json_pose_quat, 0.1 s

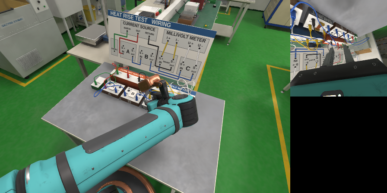R 454 -113 1000, 57 53 -63, -67 74 0, 30. Camera 67 -167 1484, 64 13 -76, 21 -98 2
{"arm": {"position": [0.454, -0.113, 1.000], "rotation": [0.403, -0.326, 0.841, 0.158], "gripper": 0.030}}

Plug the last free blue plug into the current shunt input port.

{"arm": {"position": [0.426, -0.090, 1.048], "rotation": [0.364, -0.333, 0.858, 0.141]}}
